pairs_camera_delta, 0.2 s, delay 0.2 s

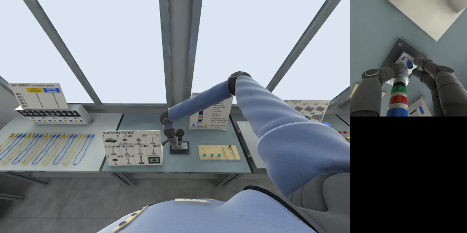R -11 231 967, 9 53 84, -53 -69 49, 19, tips 0 -22 176, 15 20 178, -15 20 178. Base. Head -9 48. Camera 949, 0 -66 -75

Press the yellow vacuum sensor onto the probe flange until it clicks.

position x=+2 y=+11 z=-43 rotation rx=+0.0 ry=+0.1 rz=-0.1 grip=+3 thumb thumb_x=+0 thumb_y=-2 thumb_z=+0 index index_x=+0 index_y=+1 index_z=+0 middle middle_x=+0 middle_y=+2 middle_z=+0
